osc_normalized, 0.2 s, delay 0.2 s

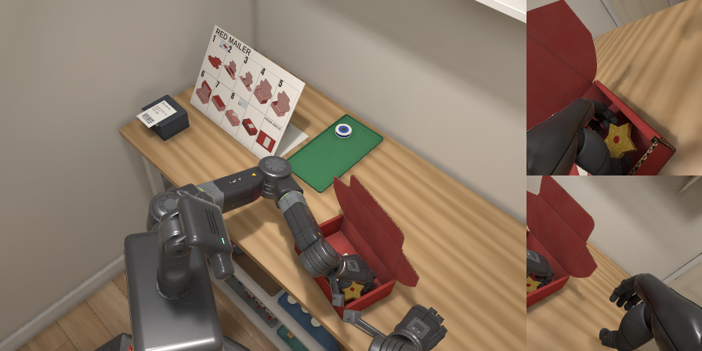R 513 -182 1031, 20 12 -97, 83 50 23, 44, tips 15 17 124, 21 77 125, 4 76 125, -12 77 121, -27 79 110. L 493 26 824, 2 3 -100, -100 4 -2, 55, tips 15 -12 124, 21 -82 125, 4 -82 125, -13 -76 121, -28 -78 109. Base. Camera 122 -486 2045, 15 61 -78, 97 -25 -1

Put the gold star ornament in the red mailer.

[0.000, 0.000, 0.000, 0.000, 0.000, 0.000, 0.10, 0.000, 0.000, 0.000, 0.000, 0.000, 0.000, 0.000, 0.000, 0.000, 0.000, 0.000, 0.000, 0.000, 0.000, 0.000, 0.001, 0.002, -0.001, 0.000, 0.000, 0.000, 0.17, 0.000, 0.000, 0.000, 0.000, 0.000, 0.000, 0.000, 0.000, 0.000, 0.000, 0.000, 0.000, 0.000, 0.000, 0.000, 0.000, 0.000, 0.000]
